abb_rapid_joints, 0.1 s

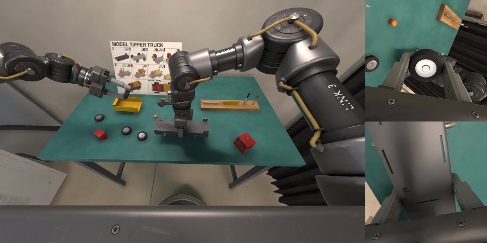R joints 106 -1 -107 101 -69 13 -74, 450 7 68, -1 2 -100, 100 -7 -1, 70. L joints 116 59 -123 104 -24 39 -16, 542 245 200, 11 -81 -57, 8 -57 82, 49. Torso joints 702. Base. Head 0 52. Camera 125 1 531, 62 0 -79, 0 -100 0
T_ROB_R: MoveAbsJ [105.7,-0.8,-106.7,101.1,-69.4,12.7,-74.2], vmax, fine, tool0;
T_ROB_R: g_MoveTo 69.7;
T_ROB_L: MoveAbsJ [116.5,59.0,-123.1,103.7,-23.7,38.7,-15.8], vmax, fine, tool0;
T_ROB_L: g_MoveTo 49.1;
Set_torso [702.3];
Set_base [0.0,0.0,0.0];
Set_head [0.1,51.9];

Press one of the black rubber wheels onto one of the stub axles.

T_ROB_R: MoveAbsJ [106.4,2.0,-104.6,99.8,-69.9,16.3,-71.0], vmax, fine, tool0;
T_ROB_R: g_MoveTo 59.7;
T_ROB_L: MoveAbsJ [115.7,57.0,-121.6,103.6,-23.1,37.3,-13.8], vmax, fine, tool0;
T_ROB_L: g_MoveTo 39.5;
